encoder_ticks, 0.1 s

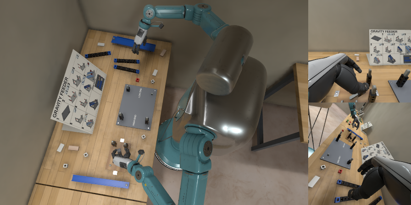R joints 55 53 -56 83 100 -68 -61, 482 -277 220, 0 0 -100, 22 98 0, 60, tips 15 9 125, 21 84 126, 4 84 125. L joints -42 61 1 125 -5 -23 114, 342 321 160, 33 -57 -75, -86 -51 0, 23, tips 15 -21 124, 16 -73 126, 6 -43 74. Torso joints 404. Base. Camera 170 419 1282, 9 -35 -93, -93 -37 5
2670,2654,1414,2994,3183,1273,1357,60,15,9,125,21,84,126,4,84,125,1571,2748,2059,3469,1992,1781,3350,23,15,-21,124,16,-73,126,6,-43,74,404,0,0,2048

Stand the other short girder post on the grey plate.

2671,2654,1414,2994,3182,1273,1357,60,15,9,124,21,85,126,4,84,125,1600,2638,2052,3386,1949,1833,3344,23,15,-20,124,15,-73,126,6,-43,74,404,0,0,2048
